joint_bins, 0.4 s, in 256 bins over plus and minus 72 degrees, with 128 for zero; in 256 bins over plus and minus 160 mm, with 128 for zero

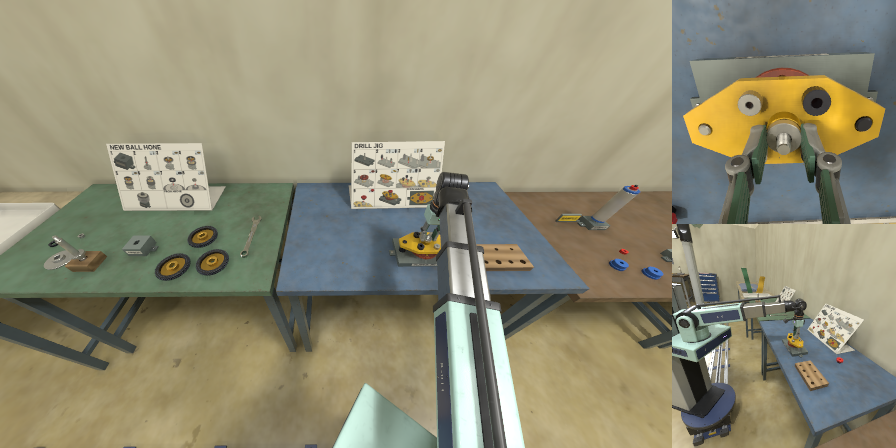R joints -21 100 106 106 0 -100 -13, 665 242 103, 0 0 -100, -57 82 0, 30. Torso joints 574. Base. Camera 22 216 716, 58 40 -71, 56 -83 0

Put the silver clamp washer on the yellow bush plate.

128 128 128 128 128 128 128 116 128 128 128 128
